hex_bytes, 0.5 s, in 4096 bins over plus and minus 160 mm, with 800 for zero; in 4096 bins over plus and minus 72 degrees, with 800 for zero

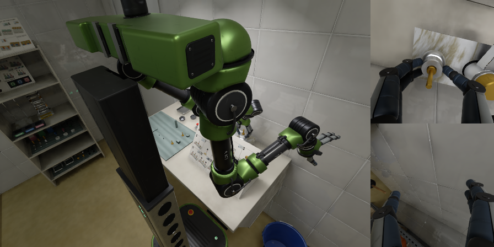R 538 645 542, 82 50 26, 44 -86 28, 126, tips 0 -75 146, 12 74 147, -12 74 147. L 292 835 894, 6 100 -6, -75 9 66, 38, tips 0 29 145, 12 -27 147, -12 -26 147. Base. Camera 939, -7 61 79, 99 12 0

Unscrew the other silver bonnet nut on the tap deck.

8008007FB8008008000008008008008008008008008008007F67FD7FC80488AE229E08008328018007D38018007C8801800800800
